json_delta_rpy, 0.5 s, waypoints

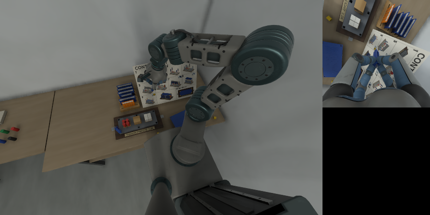R 432 55 257, 24 9 -97, 92 -35 19, 9, tips 0 -13 156, 14 0 156, 0 15 156, -14 0 157. Base. Head -17 62. Camera 1 144 786, 45 -14 -88, -29 -96 0

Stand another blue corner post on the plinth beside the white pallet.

{"arm": {"position": {"x": -114.9, "y": 14.9, "z": -102.1}, "rotation": {"roll": 11.7, "pitch": 19.8, "yaw": 21.1}, "grip": 0.00, "thumb": {"thumb_x": 0.0, "thumb_y": 21.8, "thumb_z": -13.8}, "index": {"index_x": -32.6, "index_y": 0.0, "index_z": -23.8}, "middle": {"middle_x": 0.0, "middle_y": -32.3, "middle_z": -22.7}, "ring": {"ring_x": 33.5, "ring_y": 0.0, "ring_z": -24.7}}}
